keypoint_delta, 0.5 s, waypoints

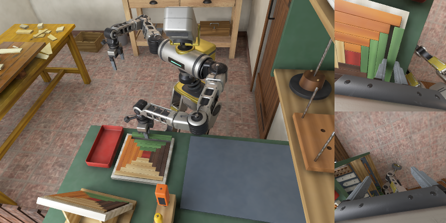R -393 874 1299, 0 100 0, 27 0 96, 110. L -190 991 784, 0 100 1, 19 -1 98, 21. Base. Camera 1049, -6 72 69, 100 8 0

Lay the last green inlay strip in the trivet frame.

R500500500 L498509497498499492501499509 B500500500
